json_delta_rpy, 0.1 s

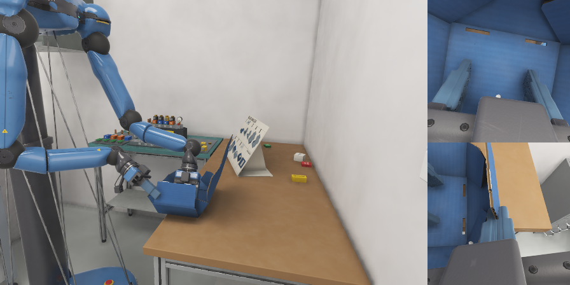R 445 -125 93, 81 -31 -50, -9 -90 42, 2. L 525 -36 20, -5 -50 -86, -100 10 0, 70. Base. Camera 706 -943 507, -8 96 -25, 100 9 3

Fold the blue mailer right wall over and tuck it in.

{"right": {"position": {"x": 1.3, "y": 4.1, "z": 2.6}, "grip": 0.00}}
